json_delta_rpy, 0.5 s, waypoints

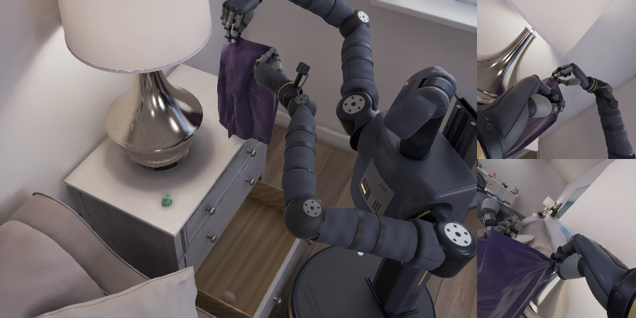R 360 -503 1154, 45 33 -83, 67 49 56, 0, tips 17 42 124, 25 52 126, 6 46 124, -10 43 56, -22 42 51. L 272 -407 1152, -45 -89 -7, -89 45 -8, 0, tips 14 -40 126, 25 -48 125, 6 -51 127, -10 -43 56, -22 -42 51. Camera 692 661 2007, -19 -63 -75, -96 28 1

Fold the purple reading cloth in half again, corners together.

{"right": {"position": {"x": 18.4, "y": -26.1, "z": 0.0}, "rotation": {"roll": 1.5, "pitch": -2.6, "yaw": -7.1}, "thumb": {"thumb_x": 2.2, "thumb_y": 29.8, "thumb_z": -15.8}, "index": {"index_x": -7.6, "index_y": -18.9, "index_z": -8.6}, "middle": {"middle_x": -1.0, "middle_y": -12.2, "middle_z": -7.8}, "ring": {"ring_x": -0.1, "ring_y": 0.1, "ring_z": -0.4}, "little": {"little_x": 0.3, "little_y": 0.0, "little_z": 0.1}}, "left": {"position": {"x": 38.4, "y": -11.2, "z": 0.0}, "rotation": {"roll": -0.2, "pitch": -0.1, "yaw": 0.2}, "thumb": {"thumb_x": 5.8, "thumb_y": -39.9, "thumb_z": -19.5}, "index": {"index_x": -7.5, "index_y": 16.7, "index_z": -8.6}, "middle": {"middle_x": -2.2, "middle_y": 20.7, "middle_z": -12.9}, "ring": {"ring_x": -0.5, "ring_y": 0.5, "ring_z": 0.1}, "little": {"little_x": 0.6, "little_y": 0.8, "little_z": 0.3}}}
